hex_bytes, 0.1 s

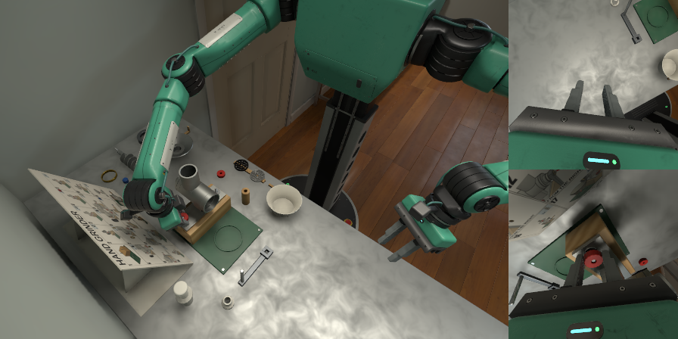R -201 758 433, 22 94 26, -44 -14 89, 31. L 310 601 271, -43 89 -17, -22 8 97, 33. Base. Camera 864, 1 77 63, 100 -2 0

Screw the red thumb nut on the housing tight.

8008008007F980494FCEB800800800800800800B26800800800
